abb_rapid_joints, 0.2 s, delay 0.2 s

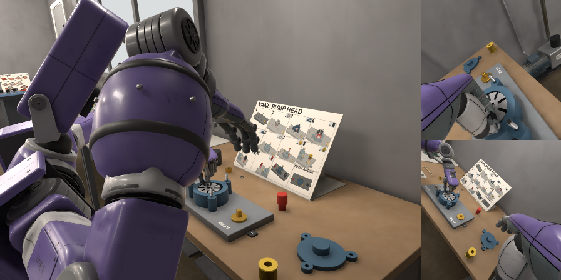R joints 148 86 -59 123 -66 101 -158, 331 -300 324, 0 -1 -100, 91 42 -1, 96, tips 16 -32 111, 21 125 112, 4 125 113, -13 126 109. L joints 128 51 -97 97 118 -60 -45, 517 132 85, 0 2 -100, -12 99 2, 6, tips 15 -32 124, 15 -61 126, 7 -45 63, -10 -43 55. Torso joints 357. Base. Camera 104 -717 517, 44 85 -30, 87 -48 -7
T_ROB_R: MoveAbsJ [148.3,85.7,-58.9,122.5,-65.9,100.9,-158.4], vmax, fine, tool0;
T_ROB_R: g_MoveTo 96.0;
T_ROB_R: Set_thumb [15.5,-32.0,111.2];
T_ROB_R: Set_index [21.2,125.0,111.8];
T_ROB_R: Set_middle [3.6,125.0,112.6];
T_ROB_R: Set_ring [-12.7,126.0,108.6];
T_ROB_L: MoveAbsJ [127.8,51.2,-96.6,96.7,118.2,-60.3,-45.2], vmax, fine, tool0;
T_ROB_L: g_MoveTo 6.1;
T_ROB_L: Set_thumb [15.4,-31.8,123.9];
T_ROB_L: Set_index [15.4,-60.6,125.9];
T_ROB_L: Set_middle [6.7,-45.2,62.6];
T_ROB_L: Set_ring [-10.0,-43.4,55.5];
Set_torso [357.2];
Set_base [0.0,0.0,0.0];

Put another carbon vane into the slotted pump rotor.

T_ROB_R: Set_thumb [15.5,-31.9,111.2];
T_ROB_R: Set_index [21.2,125.4,111.0];
T_ROB_R: Set_middle [3.6,125.9,113.0];
T_ROB_L: MoveAbsJ [127.8,51.2,-96.7,96.7,118.1,-60.3,-45.2], vmax, fine, tool0;
T_ROB_L: g_MoveTo 10.1;
T_ROB_L: Set_thumb [15.8,-28.7,124.3];
T_ROB_L: Set_index [15.4,-63.9,126.0];
T_ROB_L: Set_middle [6.6,-44.6,63.2];
T_ROB_L: Set_ring [-9.9,-43.5,55.5];
